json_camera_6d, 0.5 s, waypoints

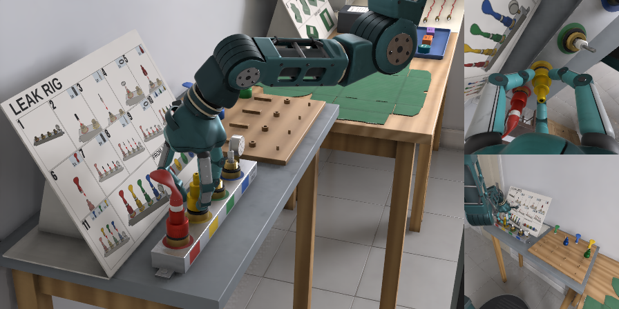R -58 67 1129, 1 90 43, 98 7 -16, 28, tips 0 -22 152, 19 11 152, -20 12 152. Base. Camera 605, 0 -90 -43
{"arm": {"position": [-0.058, 0.067, 1.129], "rotation": [0.178, -0.423, 0.889, 0.984, 0.071, -0.163], "gripper": 0.028, "thumb": [0.000, -0.022, 0.152], "index": [0.019, 0.011, 0.152], "middle": [-0.020, 0.012, 0.152]}, "base": [0.000, 0.000, 0.000]}

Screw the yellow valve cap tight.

{"arm": {"position": [-0.057, 0.067, 1.129], "rotation": [0.782, -0.273, 0.560, 0.623, 0.332, -0.708], "gripper": 0.014, "thumb": [0.000, -0.005, 0.144], "index": [-0.002, -0.001, 0.140], "middle": [0.002, -0.001, 0.140]}, "base": [0.000, 0.000, 0.000]}
